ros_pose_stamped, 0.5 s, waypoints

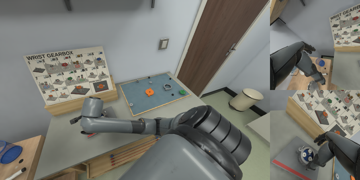R 492 -58 104, 1 -2 -100, 99 -15 2, 83, tips 17 -3 124, 28 97 125, 6 96 125, -13 40 66. L 480 218 432, 0 0 -100, -92 -40 0, 96, tips 17 13 122, 29 -106 123, 6 -107 125, -18 -107 121. Base. Head -38 45. Camera 114 -50 602, 55 -44 -71, -62 -78 0
right_pose: {position: {x: 0.4919, y: -0.0577, z: 0.1043}, orientation: {x: 0.760, y: 0.650, z: -0.001, w: 0.013}}
right_gripper: {position: 0.0835}
right_thumb: {thumb_x: 0.0168, thumb_y: -0.0034, thumb_z: 0.1240}
right_index: {index_x: 0.0281, index_y: 0.0968, index_z: 0.1249}
right_middle: {middle_x: 0.0056, middle_y: 0.0963, middle_z: 0.1249}
right_ring: {ring_x: -0.0131, ring_y: 0.0402, ring_z: 0.0660}
left_pose: {position: {x: 0.4799, y: 0.2178, z: 0.4321}, orientation: {x: 0.835, y: -0.550, z: -0.001, w: 0.001}}
left_gripper: {position: 0.0960}
left_thumb: {thumb_x: 0.0169, thumb_y: 0.0126, thumb_z: 0.1220}
left_index: {index_x: 0.0291, index_y: -0.1060, index_z: 0.1235}
left_middle: {middle_x: 0.0056, middle_y: -0.1069, middle_z: 0.1246}
left_ring: {ring_x: -0.0180, ring_y: -0.1070, ring_z: 0.1210}
base: {forward: 0.0000, left: 0.0000, turn_left: 0.000}
head: {pan: -0.671, tilt: 0.786}

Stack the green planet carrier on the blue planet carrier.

right_pose: {position: {x: 0.5030, y: -0.1376, z: 0.1292}, orientation: {x: 0.798, y: 0.603, z: -0.005, w: 0.013}}
right_gripper: {position: 0.0836}
right_thumb: {thumb_x: 0.0169, thumb_y: -0.0032, thumb_z: 0.1241}
right_index: {index_x: 0.0278, index_y: 0.0966, index_z: 0.1249}
right_ring: {ring_x: -0.0131, ring_y: 0.0403, ring_z: 0.0669}
left_pose: {position: {x: 0.4798, y: 0.2179, z: 0.4319}, orientation: {x: 0.835, y: -0.551, z: -0.001, w: 0.001}}
